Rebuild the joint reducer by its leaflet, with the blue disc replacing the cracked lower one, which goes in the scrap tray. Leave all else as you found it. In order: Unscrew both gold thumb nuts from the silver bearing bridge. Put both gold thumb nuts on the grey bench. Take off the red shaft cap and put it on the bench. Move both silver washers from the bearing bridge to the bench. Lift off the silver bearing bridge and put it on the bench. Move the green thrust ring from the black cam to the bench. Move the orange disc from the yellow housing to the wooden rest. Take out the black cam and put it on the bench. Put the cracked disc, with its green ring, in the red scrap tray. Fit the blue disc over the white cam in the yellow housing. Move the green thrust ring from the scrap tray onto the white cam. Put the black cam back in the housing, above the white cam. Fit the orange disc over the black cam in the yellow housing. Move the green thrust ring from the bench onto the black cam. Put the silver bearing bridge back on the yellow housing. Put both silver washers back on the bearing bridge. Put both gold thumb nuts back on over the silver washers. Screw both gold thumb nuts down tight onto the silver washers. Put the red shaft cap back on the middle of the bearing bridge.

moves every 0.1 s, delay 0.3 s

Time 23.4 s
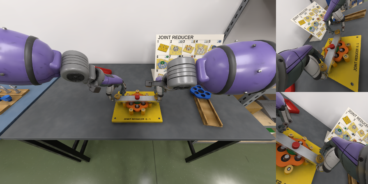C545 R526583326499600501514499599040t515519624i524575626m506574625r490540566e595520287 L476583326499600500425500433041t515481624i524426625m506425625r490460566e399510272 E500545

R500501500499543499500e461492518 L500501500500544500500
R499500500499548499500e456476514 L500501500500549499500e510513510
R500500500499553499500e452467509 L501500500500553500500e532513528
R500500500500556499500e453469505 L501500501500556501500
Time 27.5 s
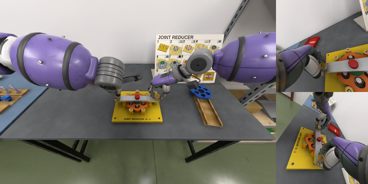C545 R525583326501600500404501529020t514529624i525564625m507565625r490543555e606518278 L476583325501600500555500417020t514470623i525436625m506435624r490457556e419515289 E500545

R500500500500444500500i497487496 L500501501499444501500t508469487m499513495e547478508
R499500500500443500500 L500500501499443501500e541484505
R499500500499452499500t503528489i497485495m500487495 L500500500499452501500t506468486e531491503
R499500500499473499500t504529488m500486494 L500500500499472501500
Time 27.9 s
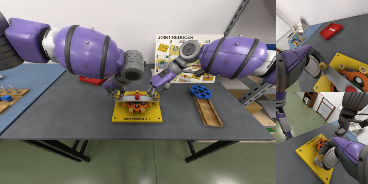C545 R525584326499600501411500454021t515530624i524565625m506565625r490543555e595529287 L476584325501600500597499478020t515471624i524435625m505436623r490457556e436509295 E500545

R499500499500492499500i497484494
R500500499 L499500500500499500500t506467486i497518494
hold
Rt503532487 Lt505470488i497516495m501511496
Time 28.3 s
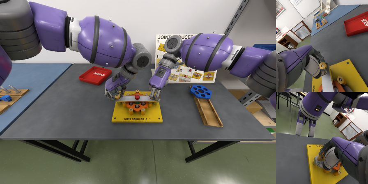C545 R525583326499600500439499421021t515529624i524565625m506565624r490543555e585530293 L476583325500600500598500522020t516470624i524435625m504436624r490457556e444507295 E500545

Rt502520494i498490497m500492497 Lt503481494i498510497m501507498
Rt500503499i500498499m500498499 Lt500497499i500502499m500501499
R499500500t500499500i500501500m500501500 L499500500t500501500i500499500m499500500
R499500500500500500500t500499500i500502500m500502500 Lt500501500i500499500m499499500
R500500500t500499500i500502500m500502500 L500500500t500501500i500498500m500498500
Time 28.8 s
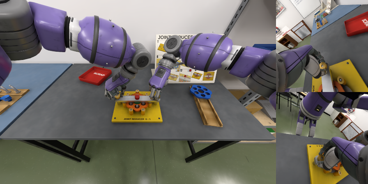C545 R525583326500600500439500421022t515528624i524565625m505565624r490543555e585530294 L476583325500600501598500522022t516472624i524434625m505436624r490457556e444507295 E500545

Rt500499500i500503500m500503500 Lt500501500i500497500m500497500
Rt500492499i500507500m500507500r500499503 Lt500508499i500492500m501491500r500501503
Rt500491500r500499505 Lt500509500i500494500m501491501r500503506
Rt500494500m501504501r500499506 Lt500506500m502495501r500503506
Rt500499501m501502501r500499506 Lt499501501r500502506
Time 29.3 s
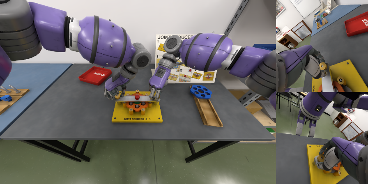C545 R525583326500600500439500421028t515525624i524568625m506568624r490543556e585530294 L476583325500600501598500522027t516474624i524431625m504433624r490457556e444507295 E500545

Rt500501500r500499505 Lr500500505
Rr500499504
R500500500500509500500 L500500500500508500500
R500500500500530500500 L500500500500530500500
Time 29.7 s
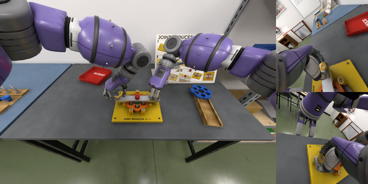C545 R525583326500600500439500421040t515519624i524574625m506574625r490541564e585530294 L476583325500600500598500522040t515481624i524426625m506426625r490460564e444507295 E500545

R500500500500547500500i500501500 L500499500500548500500m500499500e485484492
R501500499500555500500 L500499499500555500500
R500500499500554500500e538491470 L500500499500553500500
R499500500500551501500 L500501500500550500500
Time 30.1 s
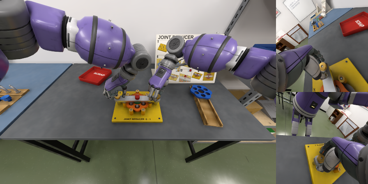C545 R525584326500600500419500441040t515519624i524574625m506574625r490540566e594530288 L476584325500600500600500493040t515481625i524426625m506426625r490459566e440503293 E500545

R500499500501547501500e520479479 L500500500500546500500e461504488
R500499500501543501500 L500499500500542500500
R500499499500539501500 L499500500500538500500
R500500499499538501500 L499501500500538500500e459514483
